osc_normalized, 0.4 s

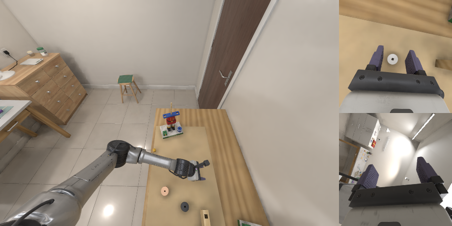R -157 -241 988, -85 49 -20, -41 -35 84, 94. L 440 -74 85, 29 -64 -71, -91 -42 0, 54. Base. Head 25 51. Camera 229 32 832, 57 27 -78, 43 -90 0

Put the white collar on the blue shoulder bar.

[0.000, 0.000, 0.000, 0.000, 0.000, 0.000, -1.00, -0.001, 0.013, -0.070, 0.000, 0.000, -0.014, -0.16, 0.000, 0.000, 0.000, 0.000, 0.000]
